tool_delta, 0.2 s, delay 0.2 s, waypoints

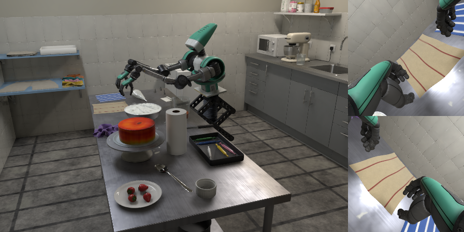R -427 627 2441, 1 100 0, -83 1 -56, 38, tips 15 20 124, 21 73 125, 4 74 125, -12 74 122, -28 76 109. L -367 627 2250, 1 100 0, 100 -1 8, 38, tips 15 -20 124, 21 -73 125, 4 -74 125, -12 -74 122, -28 -76 109. Base. Camera 1594, 0 34 94, 100 1 0

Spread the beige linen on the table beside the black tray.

R500500537499500501499t500500500m500501500r500500500l500501500 L500500537501500500501t499500500i500500499m500499500r500500500l500499500 B499500500
